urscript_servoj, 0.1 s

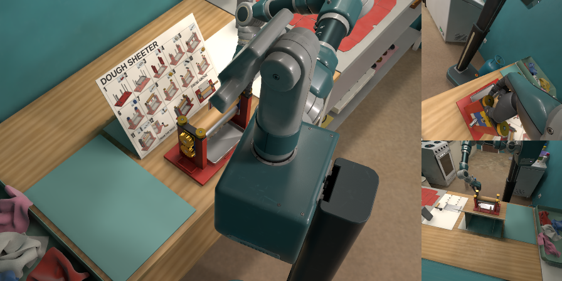R joints 28 102 -64 92 136 -75 -130, 257 -477 197, -1 0 -100, -24 97 0, 14, tips 13 26 124, 17 64 125, 6 44 69, -10 42 61, -22 41 55. Torso joints 843. Base. Camera -39 460 1220, 25 -55 -80, -91 -41 0
servoj([0.4839, 1.7875, -1.1159, 1.6117, 2.3737, -1.3135, -2.2632])
rq_move(219)
set_thumb([0.013, 0.026, 0.124])
set_index([0.017, 0.064, 0.125])
set_middle([0.006, 0.044, 0.069])
set_ring([-0.010, 0.042, 0.061])
set_little([-0.022, 0.041, 0.055])
set_torso([0.843])
set_base([0.000, 0.000, 0.0000])

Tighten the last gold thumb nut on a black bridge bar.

servoj([0.4841, 1.7890, -1.1164, 1.6131, 2.3741, -1.3121, -2.2627])
rq_move(215)
set_thumb([0.016, 0.023, 0.124])
set_index([0.015, 0.067, 0.125])
set_little([-0.021, 0.041, 0.055])
